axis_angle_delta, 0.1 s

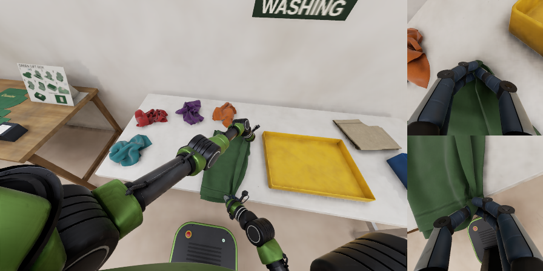R 310 -106 27, 53 4 -85, -31 -92 -23, 0, tips 0 -5 145, 12 3 145, -12 5 148. L 739 -207 34, 65 -18 -74, -63 -68 -38, 0, tips 0 7 146, 12 -3 147, -12 -5 147. Base. Head 8 52. Camera 107 8 790, 61 9 -79, 14 -99 0

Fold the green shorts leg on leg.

right position: -0.1 -0.1 -0.1; rotation: 0.75 0.51 -0.41 0.3; thumb: 0.0 3.1 -2.1; index: 0.0 -2.2 -1.3; middle: 0.0 -2.8 -1.7
left position: -0.1 0.0 -0.2; rotation: 0.67 -0.08 -0.74 0.7; thumb: 0.0 -1.7 -0.9; index: 0.0 1.4 -0.7; middle: 0.0 1.2 -0.5
base: 0.0 0.0 0.0
